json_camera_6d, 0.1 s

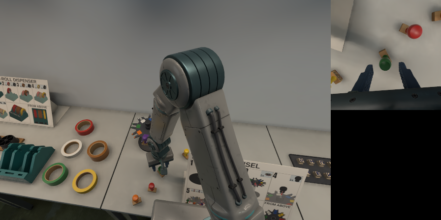R -24 270 756, 0 70 71, -95 21 -21, 50. Base. Camera 812, 0 -70 -71
{"arm": {"position": [-0.024, 0.270, 0.756], "rotation": [0.298, 0.682, -0.668, -0.955, 0.213, -0.208], "gripper": 0.050}, "base": [0.000, 0.000, 0.000]}

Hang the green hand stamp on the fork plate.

{"arm": {"position": [-0.023, 0.274, 0.760], "rotation": [0.298, 0.682, -0.668, -0.955, 0.213, -0.208], "gripper": 0.050}, "base": [0.000, 0.000, 0.000]}
